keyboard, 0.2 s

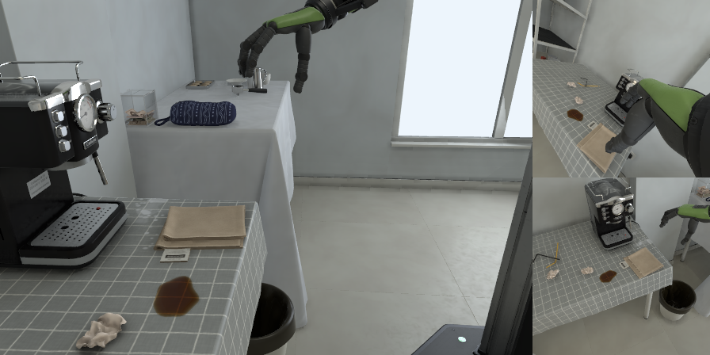R 12 116 710, -27 93 -26, -89 -35 -30, 82, tips 15 -2 125, 21 95 125, 4 96 125, -12 97 122. Camera 1157, -1 40 92, 100 2 0

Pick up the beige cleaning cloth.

> a29 f16 s4 k3 e6 j1
